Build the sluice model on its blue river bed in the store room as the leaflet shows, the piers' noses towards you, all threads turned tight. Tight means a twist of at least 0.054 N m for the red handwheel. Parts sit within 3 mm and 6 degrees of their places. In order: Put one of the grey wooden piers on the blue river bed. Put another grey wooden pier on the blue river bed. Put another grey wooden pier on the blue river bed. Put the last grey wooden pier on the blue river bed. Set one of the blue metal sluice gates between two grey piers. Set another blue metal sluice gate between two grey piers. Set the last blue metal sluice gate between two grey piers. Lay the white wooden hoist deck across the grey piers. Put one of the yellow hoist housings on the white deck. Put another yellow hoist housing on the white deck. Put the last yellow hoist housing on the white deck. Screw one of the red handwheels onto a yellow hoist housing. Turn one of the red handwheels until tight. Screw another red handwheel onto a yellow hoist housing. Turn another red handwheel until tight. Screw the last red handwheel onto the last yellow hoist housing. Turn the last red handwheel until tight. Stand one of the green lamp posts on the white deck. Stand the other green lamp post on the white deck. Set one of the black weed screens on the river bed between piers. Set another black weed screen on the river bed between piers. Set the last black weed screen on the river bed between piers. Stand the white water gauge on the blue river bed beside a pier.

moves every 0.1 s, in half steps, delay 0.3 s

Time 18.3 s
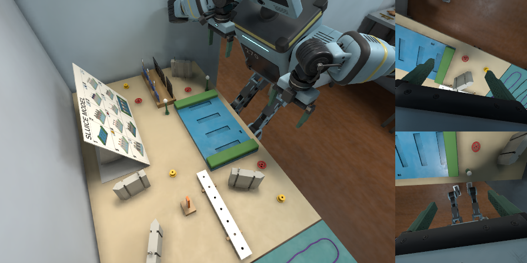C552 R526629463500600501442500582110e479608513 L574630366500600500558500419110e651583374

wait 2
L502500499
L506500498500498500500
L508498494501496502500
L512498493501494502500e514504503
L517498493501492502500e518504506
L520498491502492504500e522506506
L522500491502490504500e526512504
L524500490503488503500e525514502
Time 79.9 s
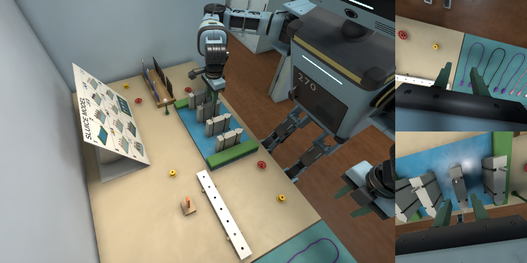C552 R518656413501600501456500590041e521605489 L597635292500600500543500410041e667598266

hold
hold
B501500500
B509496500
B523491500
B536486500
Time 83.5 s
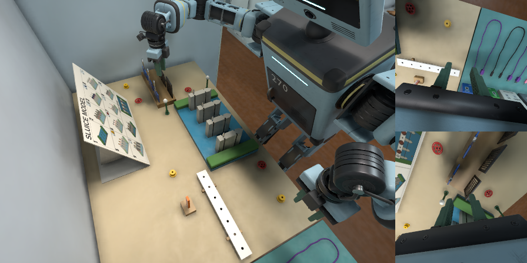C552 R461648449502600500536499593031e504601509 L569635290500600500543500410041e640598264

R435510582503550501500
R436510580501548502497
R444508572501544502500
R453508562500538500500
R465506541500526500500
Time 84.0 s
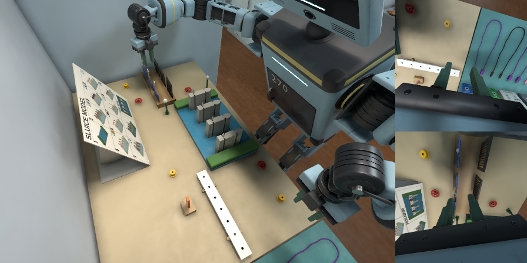C552 R443650471502600500575498566027e507602512 L569635290500600500543500410041e640598264

R479502522501516502500
R491500510
hold
hold
hold
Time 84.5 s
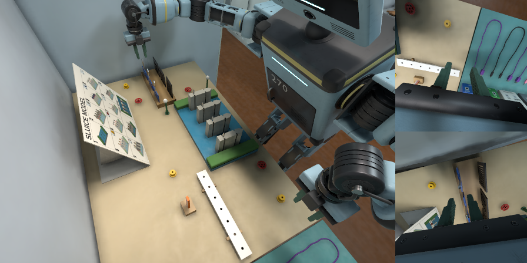C552 R433652484502600500590498543027e505603510 L569635290500600500543500410041e640598264

R498516501
R498534501501500502500e504502505
R498556501
R498572501
R500580500
R500576500
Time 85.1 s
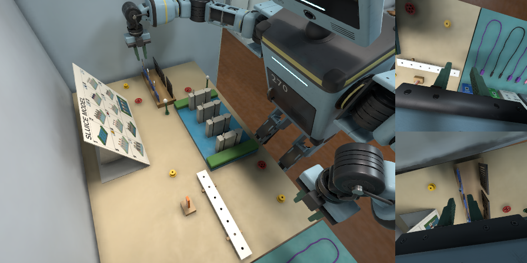C552 R433656484501600501590499544027e505603510 L569635290500600500543500410041e640598264

R500556500
R499534498
R499514498
R500504500
hold
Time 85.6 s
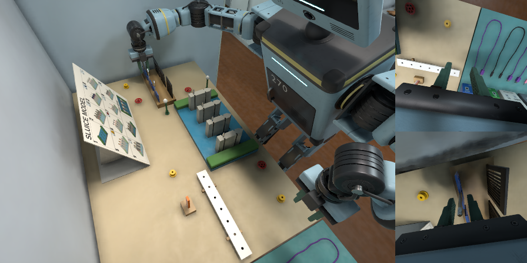C552 R433675484501600501590499544027e505609509 L569635290500600500543500410041e640599264

R500500500500500500473
hold
hold
hold
hold
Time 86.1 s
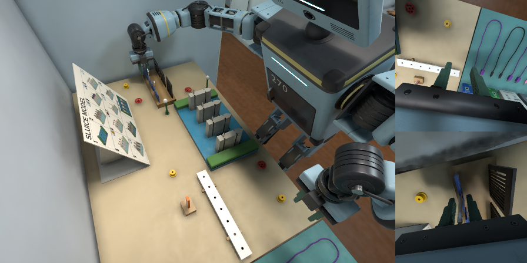C552 R433677484501600501590499544017e504610509 L569635290500600500543500410041e640599264

hold
R497484499
R497466499
R497440499
R499420498
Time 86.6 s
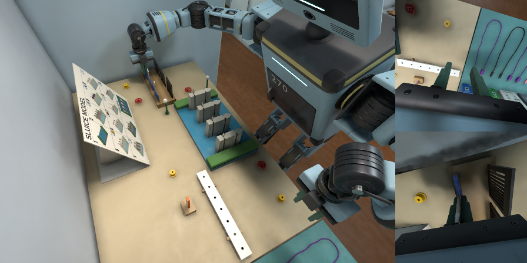C552 R433677484501600501590498543003e504610509 L569635290500600500543500410041e639599264

R502402499
R504394498
R506402493
R514416483
R528440464e503480503
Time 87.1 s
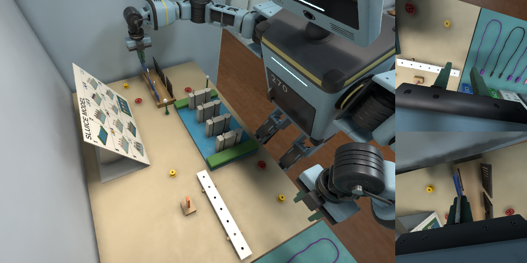C552 R433656484500600501590500544003e505605510 L569635290500600500543500410041e640599264

R541464443e508486508
R552486428e505492507
R562498417
R568500414
R570500415
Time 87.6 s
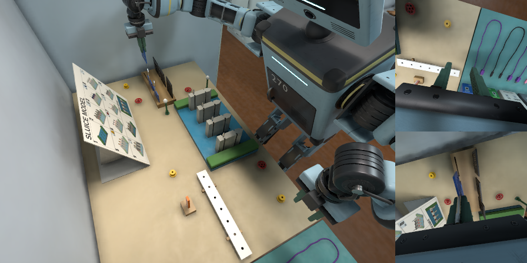C552 R440639474500600501590499544003e506599511 L569635290500600500543500410041e640598264

R574502418
R575502420
R576502424
R581502424e488492483
R582502428
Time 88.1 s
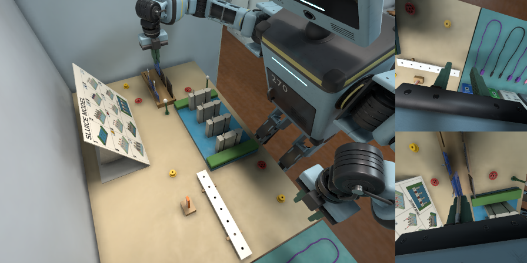C552 R459639451500600501590499544003e506599511 L569635290500600500543500410041e640598264

R586500431
R588502432
R588502436
R590502440
R587502443e476492449
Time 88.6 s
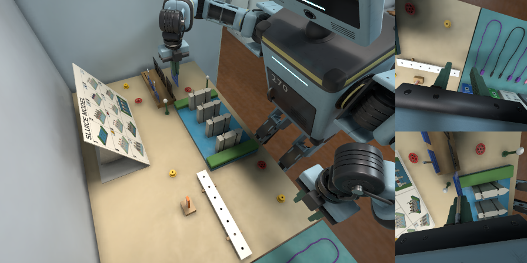C552 R482639431500600501590499544003e502598505 L569635290500600500543500410041e640598264

R568512456e481494456
R548522469e487500469
R526530484
R510530493
R504518498
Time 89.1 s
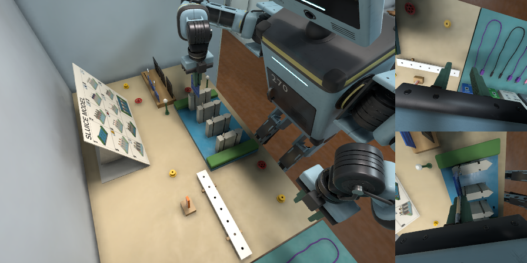C552 R504641417500600501590499544003e495597493 L569635290500600500543500410041e640598264

hold
R500500500
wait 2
R498504501
R497510499
R497512499
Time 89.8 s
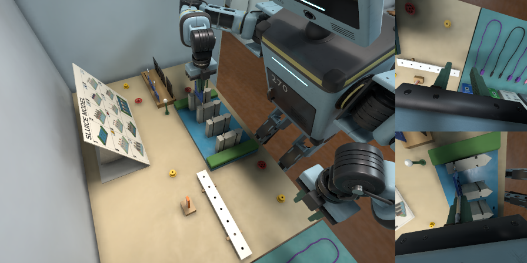C552 R506646415501600501590499544003e494599491 L569635290500600500543500410041e640598264

R497510499501502502500
R500506500
hold
R500500500
hold
